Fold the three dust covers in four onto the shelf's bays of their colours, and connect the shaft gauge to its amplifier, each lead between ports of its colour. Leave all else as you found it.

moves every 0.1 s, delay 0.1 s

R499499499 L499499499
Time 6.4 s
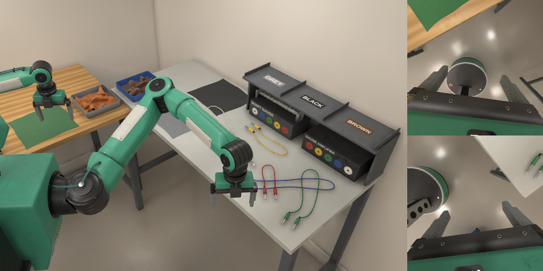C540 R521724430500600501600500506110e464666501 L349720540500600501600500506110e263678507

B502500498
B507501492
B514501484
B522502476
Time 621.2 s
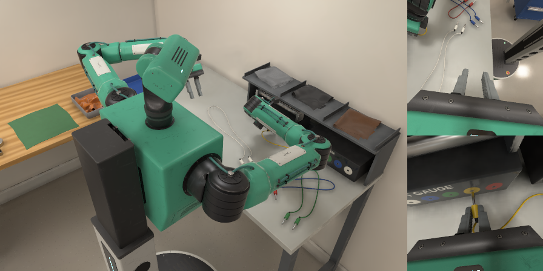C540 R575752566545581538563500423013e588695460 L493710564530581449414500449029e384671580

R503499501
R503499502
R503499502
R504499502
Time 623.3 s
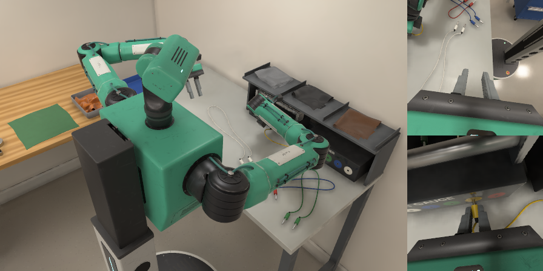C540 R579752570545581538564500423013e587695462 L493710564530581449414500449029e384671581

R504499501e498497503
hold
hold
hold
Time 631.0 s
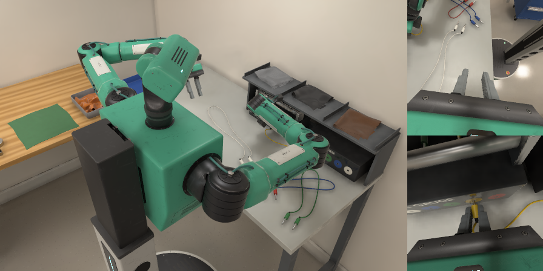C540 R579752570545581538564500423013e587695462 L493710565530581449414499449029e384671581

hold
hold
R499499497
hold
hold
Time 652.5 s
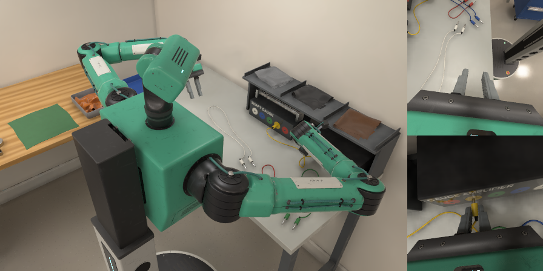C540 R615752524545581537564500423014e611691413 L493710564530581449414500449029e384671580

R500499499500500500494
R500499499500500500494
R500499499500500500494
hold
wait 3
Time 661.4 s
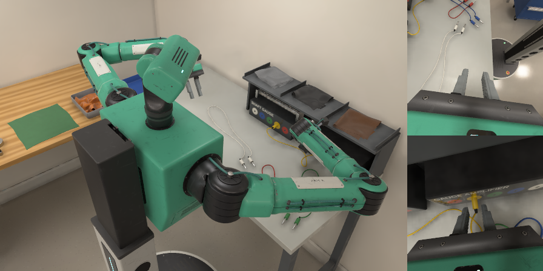C540 R614747523546581538563500423026e611690412 L493710564530581449414500449029e384671580

R490486491
R494490494
R497496496
R499498498
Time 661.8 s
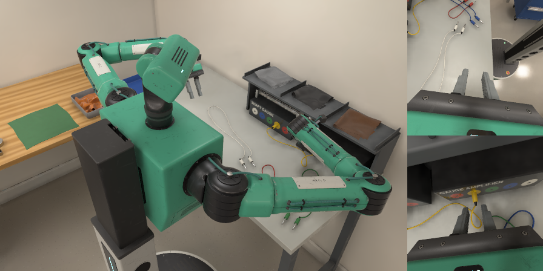C540 R610742520546581538563500423026e612686410 L493710564530581449414500449029e384671580

hold
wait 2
R497498498500497500500
R493496497500494500500
R489494495500490500500
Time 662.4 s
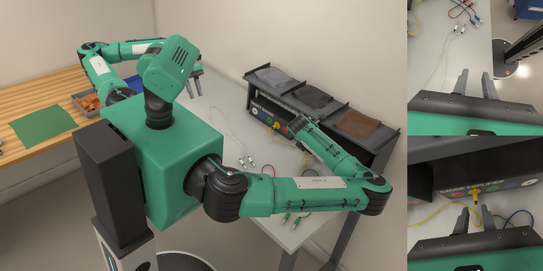C540 R609741519545581539565500424026e612686409 L493710564530581449414500449029e384671580

R484493493501486501500
R482492492501484501500
R481491492500483500500
R481490492500482500500e501491486
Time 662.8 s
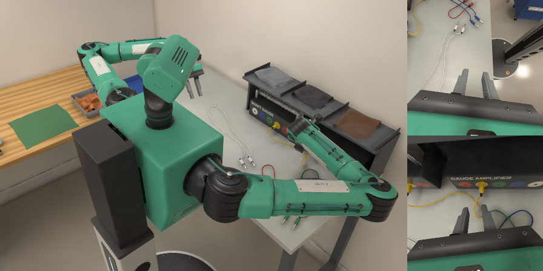C540 R602739517536581547579500439026e613685403 L493710564530581449414500449029e384671580

R480491492500482500500e502490483
R479492491501482500500e501491484
R480492492501482501500e500494486
R482493493500482501500
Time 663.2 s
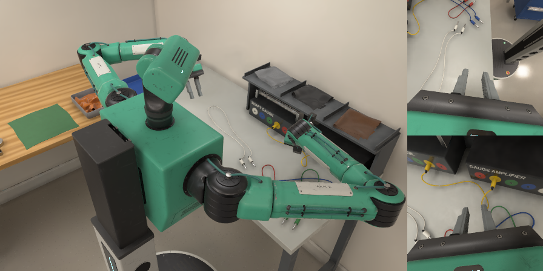C540 R594735514523580555592500462026e613681396 L493710564530581449414499449029e384671580

R482496494500482500500
R483499495500483500500
R484501496501483500500
R485502496501482500500
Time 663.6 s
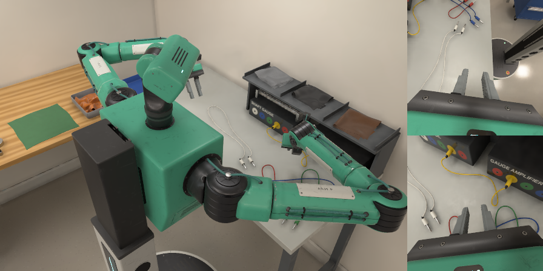C540 R587734511508581558599500487026e613680392 L493710564530581449414500449029e384671580

R485502496500482501500
R485502496500483501500
R485502496500483500500e500498500
R484502496500482500500e500498502
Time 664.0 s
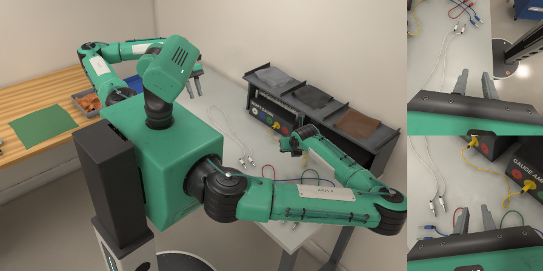C540 R580736510492581558599500513026e613679389 L493710564530581449414500449029e384671580

R485502496501482500500e500498502
R485503495501482500500
R485502495500482500500
R484502495500482501500
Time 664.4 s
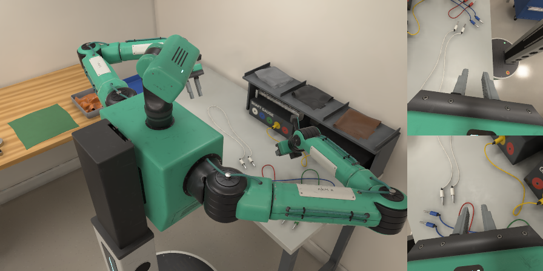C540 R574737508478581555592499538026e613679389 L493710564530581449414500449029e384671580

R485502495500483501500
R485502495500483500500
R485502494500482500500
R485503494501482500500
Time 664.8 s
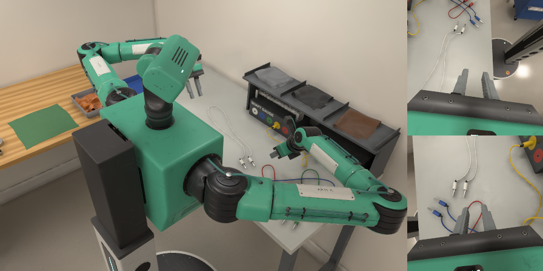C540 R568738507464581547579500561026e613681391 L493710564530581449414500449029e384671580

R485503494501482500500e500505509
R485504494500482500500e500504512
R484505495500483500500
R483507495500483500500
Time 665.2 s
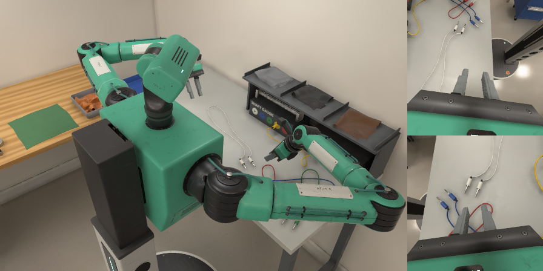C540 R562740505453581536561500579026e613683395 L493710564530581449414500449029e384671580

R483510494500482500500
R483511494500482500500
R482512494500483500500
R482511495500483500500e498507519
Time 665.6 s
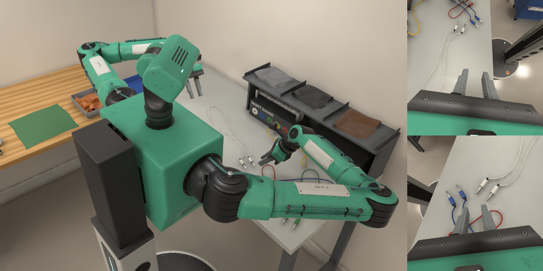C540 R554745503446581523538500592026e612687400 L493710564530581449414500449029e384671580

R482512494500482500500e498507519
R483512494500483500500e497508519
R485511495500485500500e497508517
R489507496501488500500
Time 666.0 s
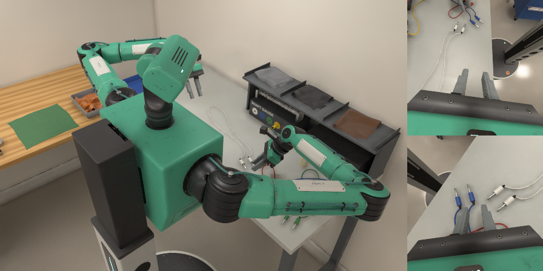C540 R547750501442581508514500599026e611691408 L493710564530581449414500449029e384671580

R492505496500492500500
R496502497500496500500
hold
hold
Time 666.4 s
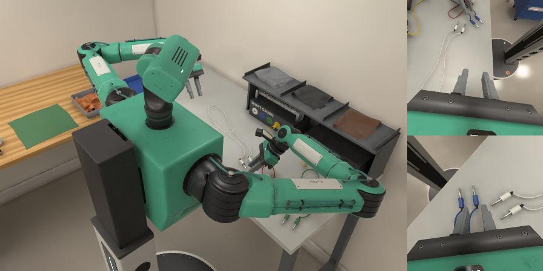C540 R545752500441581502504500600026e611692412 L493710564530581449414500449029e384671580

R498502499
R494506500
R491511500
R490513500
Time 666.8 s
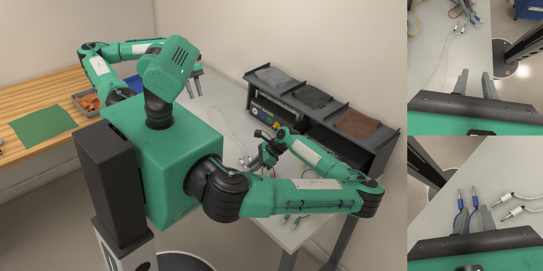C540 R543754500441581503504500600026e610693413 L493710564530581449414500449029e384671580

R490513500
R491511500
R493509499
R495507499
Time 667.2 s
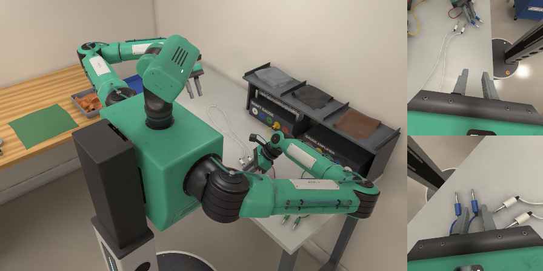C540 R539759501441581503504500600026e609697415 L493710564530581449414500449029e384671580

R497505499
R498503499
hold
R499500498
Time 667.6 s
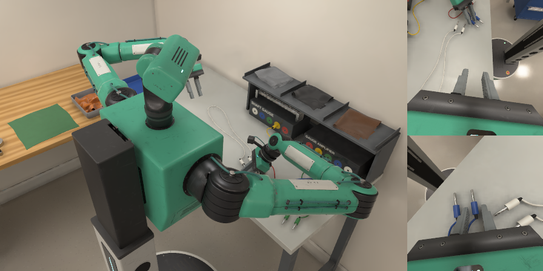C540 R538761501441581503504500600026e609698415 L493710564530581449414500449029e384671580

R500499498500500500489
hold
R500499499
hold
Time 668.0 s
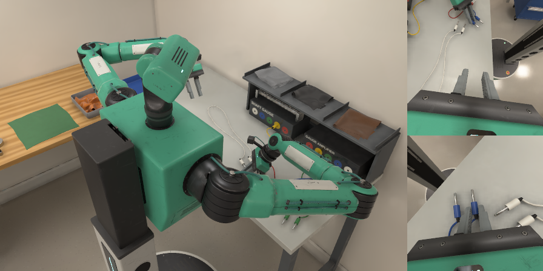C540 R538761501441581502504500600015e609698415 L493710564530581449414500449029e384671580

R499500499500500500485
hold
hold
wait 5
R502496499500501500500e501495501
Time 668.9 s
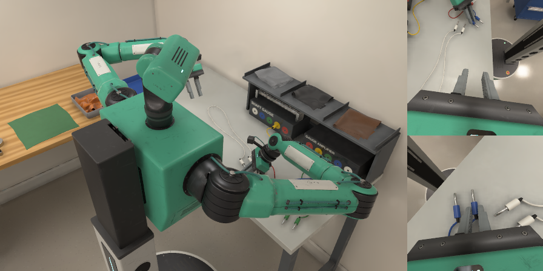C540 R538761501441581502504500600013e609698416 L493710564530581449414500449029e384671580

R505493498500502500500
R508487498501504500500
R511482498501506500500
R513480499500508500500
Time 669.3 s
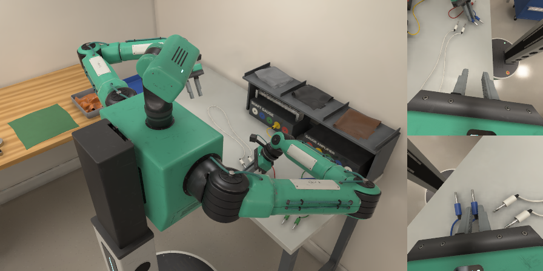C540 R540758500441581505509500600013e610696414 L493710564530581449414500449029e384671580

R515481500499510500500
R515482503500512500500
R515483505500515500500
R516485506500517500500e503489487
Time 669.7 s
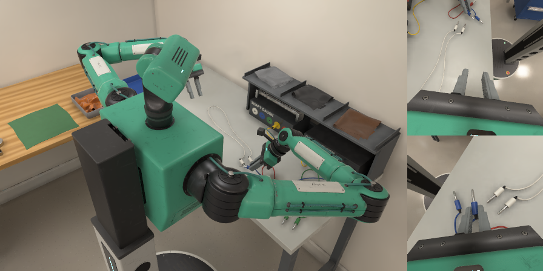C540 R546750502443581514524500597013e611692408 L493710564530581449414500449029e384671580

R517485505500517500500e503487487
R516485505500517500500
R516485506500518500500
R516485506501518500500
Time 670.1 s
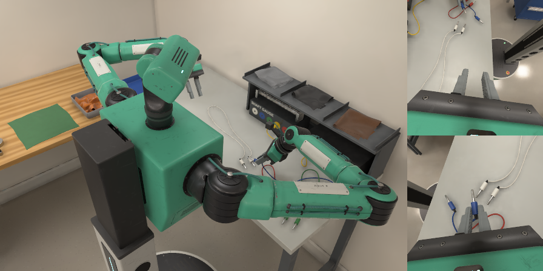C540 R553744504448581528548500588013e612687402 L493710564530581449414500449029e384671580

R517485506500518500500
R515487507500517500500
R514490510500517500500
R510494513500518500500
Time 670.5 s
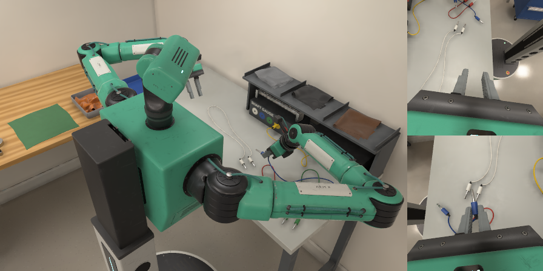C540 R560739508457581541569500572013e613683397 L493710564530581449414500449029e384671580

R508496516500518499500e501490508
R506499517500517499500e500492514
R506500518500518500500e500494514
R506501517500518500500
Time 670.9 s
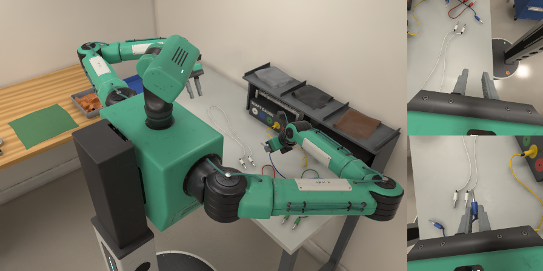C540 R563738515469581550585500552013e613679400 L493710564530581449414500449029e384671580

R506500517500518500500
R506500517500518500500
R507500517500518499500
R506500517500517499500
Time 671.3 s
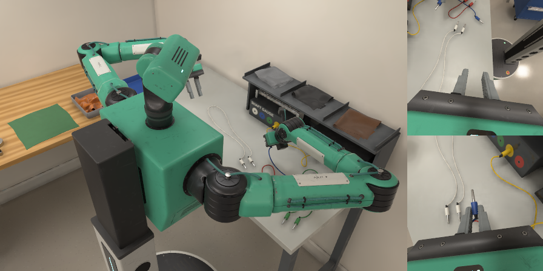C540 R566738523483581556596500528013e613679406 L493710564530581449414500449029e384671580

R506500517500518500500
R506500517500518500500
R505501517500518500500
R502502520500518500500
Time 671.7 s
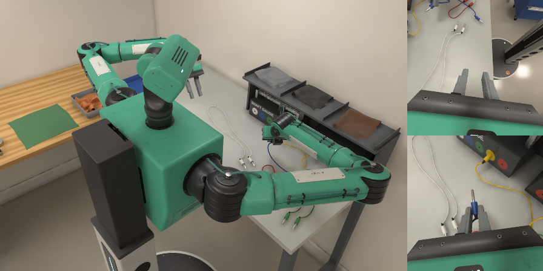C540 R569739531498581559600500503013e612681415 L493710564530581449414500449029e384671580

R497503523500518500500e491505535
R491505526500517499500
R488506529500517499500
R486507530500518500500
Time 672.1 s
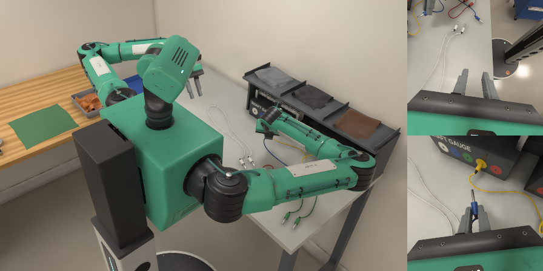C540 R567741542513581557597500477013e608683428 L493710564530581449414500449029e384671580

R486507530500518500500
R485507530500518499500
R485507530500518499500e472507545
R485507530500517499500
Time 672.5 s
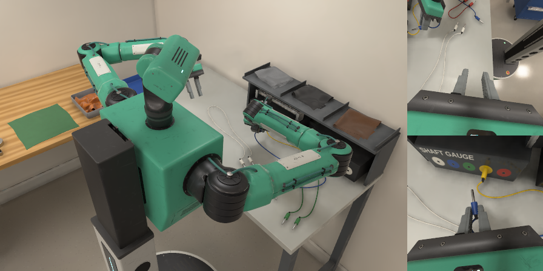C540 R561744555528581551588500452013e599688447 L493710564530581449414500449029e384671580

R486507529500517500500
R487507528501516500500
R490508527501514499500
R495509525501511499500
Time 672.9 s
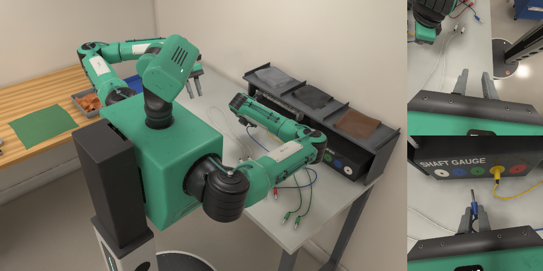C540 R555747569540581543574500432013e585692464 L493710564530581449414499449029e384671580

R498509523500509500500
R502508520501506500500e477503519
R504506517501504499500
R507503512
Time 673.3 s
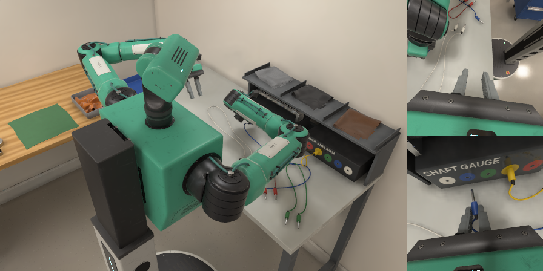C540 R555752579545580539565500424013e574695474 L493710564530581449414500449029e384671581

R508501508500501500500
R507499505
R504499503
R502499501
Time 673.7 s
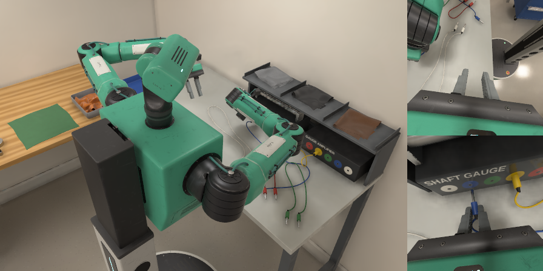C540 R557752583546580538563500423013e570695477 L493710564530581449414500449029e384671581

hold
R500498498
hold
hold
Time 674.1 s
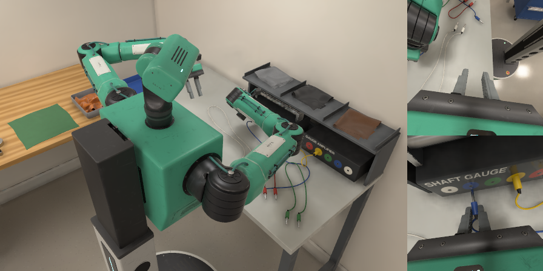C540 R558752583546580538564500423013e570695477 L493710564530581449414500449029e384671581

hold
R501498500
R502497501
R502498502
R502498502
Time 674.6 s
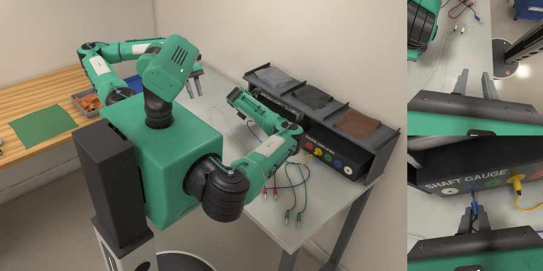C540 R558752584546580538564500423013e570695477 L493710564530581449414500449029e384671581

R503499501
R503499500
R503499500
R503498501
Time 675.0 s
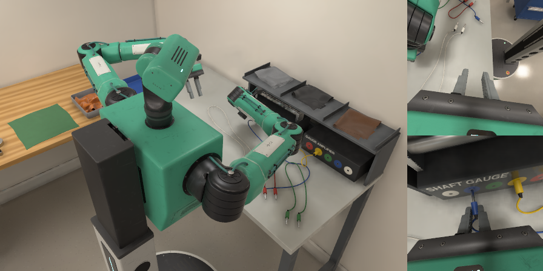C540 R559752585546580538564500423013e569695477 L493710564530581449414500449029e384671581

R504499501
R503499501
R503499501
hold
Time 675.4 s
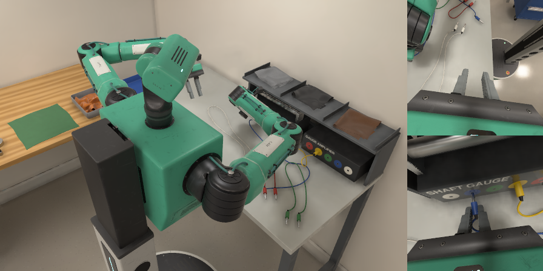C540 R561752586546580538564500423013e569695478 L493710564530581449414500449029e384671581

R501499499
R501499499
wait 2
R502499500
R503499501
R504499501
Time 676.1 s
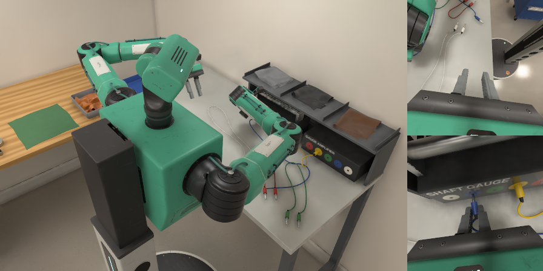C540 R561752586546580538564500423013e569695478 L493710564530581449414500449029e384671581

R504499502
R504499502
R503499501
R503500501501500500500
